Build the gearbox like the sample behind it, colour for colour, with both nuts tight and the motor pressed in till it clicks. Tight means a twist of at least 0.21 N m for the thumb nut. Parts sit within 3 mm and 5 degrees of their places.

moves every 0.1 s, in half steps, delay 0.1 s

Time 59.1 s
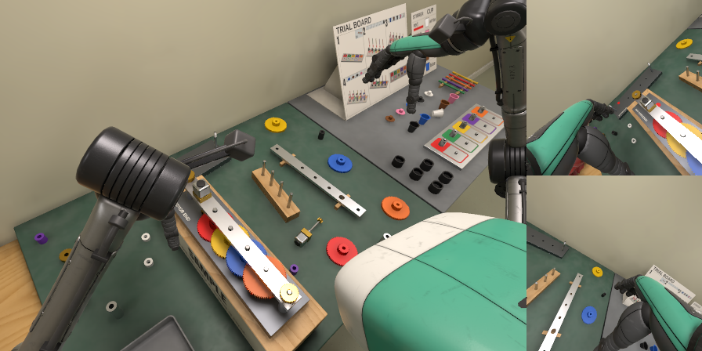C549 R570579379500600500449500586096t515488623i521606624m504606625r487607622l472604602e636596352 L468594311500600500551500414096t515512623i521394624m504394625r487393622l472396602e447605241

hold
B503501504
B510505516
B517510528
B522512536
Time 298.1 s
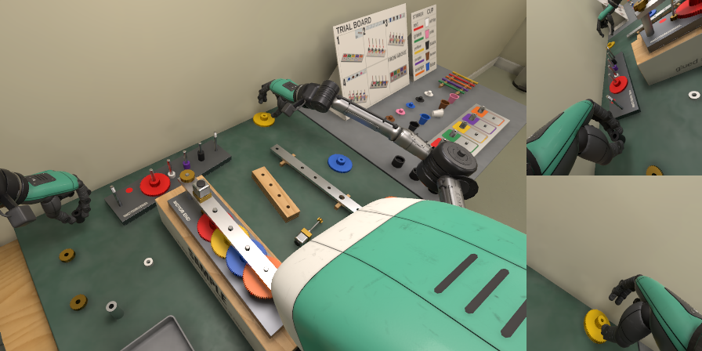C549 R515637441471590533441456567042t515518625i524575625m506575625r490540566l478539559e616618366 L412638336500600500452500412009t515467624i524445626m506443625r490457556l478459551e437618250

R499526507502502501500 Le500496497
R497518503
R499510502
Lt500489497i499506498
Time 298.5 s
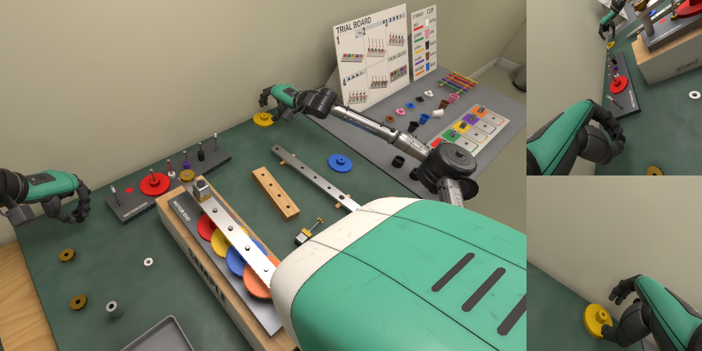C549 R516643443470589535442454568042t515518625i524575625m506575625r490540566l478539559e616619366 L412638336500600500452500413009t515467624i524445626m506443625r490457556l478459551e437617250

hold
hold
hold
hold
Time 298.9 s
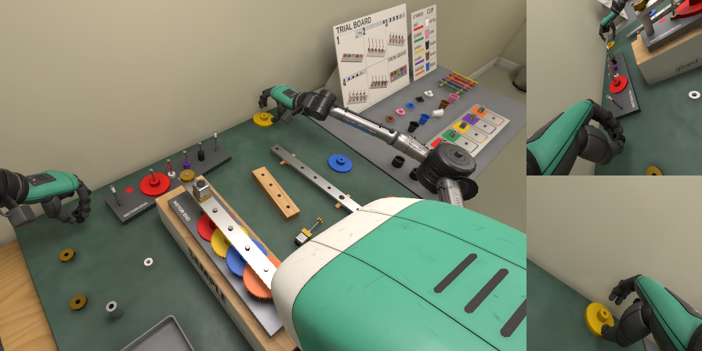C549 R516644443471589535442454568042t515518625i524575625m506575625r490540566l478539559e616619366 L412638336500600500452500412009t514467624i524445626m506443625r490457556l478459551e437617250

hold
Rt514483499
Rt513478500
Rt512480500
Rt512486498
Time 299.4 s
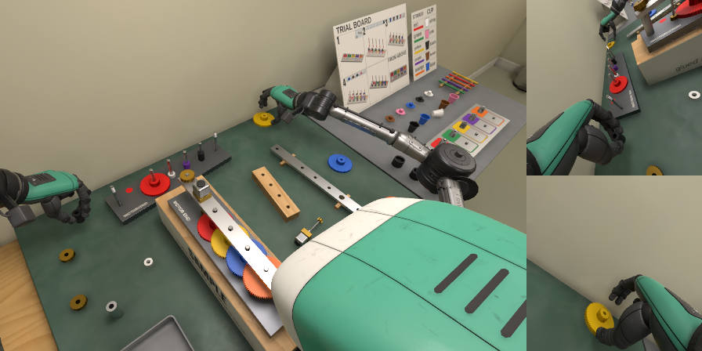C549 R516644443471589535442454568054t525506625i524575625m506575625r490540566l478539559e616619366 L412638336500600500452500412009t514467624i524445626m506443625r490457556l478459551e437617250

Rt513487496
Rt513490496
Rt513494496
Rt515499496
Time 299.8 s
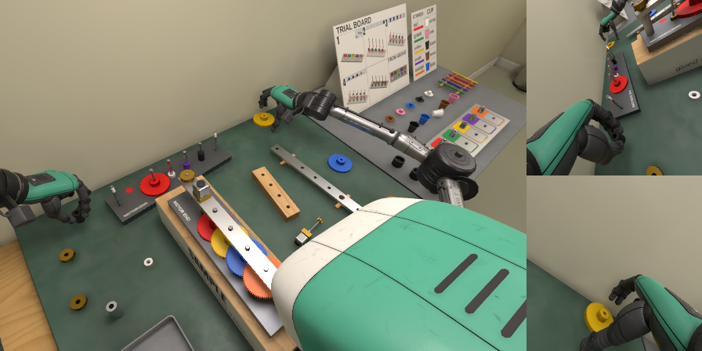C549 R516644443471589535442454568072t539488622i524575625m506575625r490540566l478539559e616619366 L412638336500600500452500412009t514467624i524445626m506443625r490457556l478459551e437617250

Rt516500495
Rt516501495
Rt515501494
Rt514502494
